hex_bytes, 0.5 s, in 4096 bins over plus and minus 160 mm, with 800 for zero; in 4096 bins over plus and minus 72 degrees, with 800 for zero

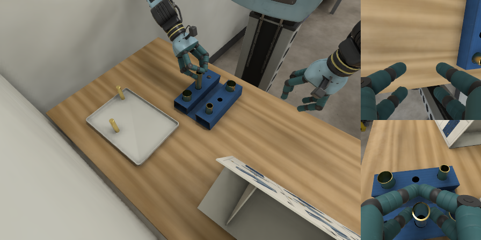R 53 470 515, 53 61 -58, -74 0 -67, 0, tips 18 -7 127, 19 4 126, -19 17 131, -19 -16 130. L 311 437 364, -20 97 16, -74 -26 62, 36, tips 19 27 132, 19 -26 131, -19 -26 131, -19 26 132. Base. Camera 594, -3 83 56, 100 3 0

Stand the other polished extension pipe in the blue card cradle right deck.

78780286B800800800FFF800800800800800800800800800800800800800800800800800800ACC800800800800800800800800800800800800800800800
